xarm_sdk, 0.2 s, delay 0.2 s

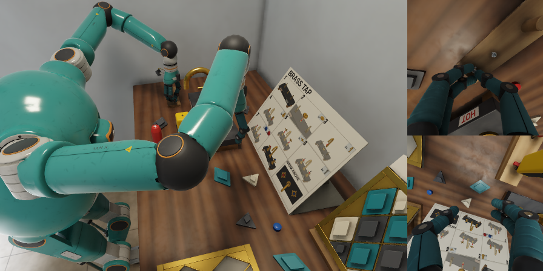R 525 -121 222, 0 0 -100, -38 93 0, 59, tips 0 -39 146, 12 37 146, -12 37 146. L 416 386 37, 0 0 -100, 70 72 0, 0, tips 0 8 145, 12 -10 147, -12 -4 145. Base. Camera 342 -656 692, 15 74 -65, 98 -21 -2
right.set_servo_cartesian([524.7, -121.2, 222.0, 179.9, 0.0, -157.7])
right.set_gripper_position(396)
right.move_thumb(0.0, -38.9, 145.7)
right.move_index(11.5, 37.1, 146.3)
right.move_middle(-11.5, 36.9, 146.1)
left.set_servo_cartesian([415.9, 386.5, 36.7, -180.0, 0.1, 135.9])
left.set_gripper_position(0)
left.move_thumb(0.0, 7.6, 145.1)
left.move_index(11.5, -10.0, 147.4)
left.move_middle(-11.5, -3.6, 144.8)
base.move(0.0, 0.0, 0.0)

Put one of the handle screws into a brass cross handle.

right.set_servo_cartesian([524.7, -121.0, 222.0, 179.9, 0.0, -157.7])
right.set_gripper_position(398)
right.move_index(11.5, 36.8, 146.4)
right.move_middle(-11.5, 36.8, 146.2)
left.set_servo_cartesian([416.2, 386.2, 39.5, -180.0, 0.1, 135.9])
left.move_thumb(0.0, 2.2, 142.9)
left.move_index(11.5, 0.0, 143.5)
left.move_middle(-11.5, -3.3, 144.6)
base.move(0.0, -0.1, 0.0)
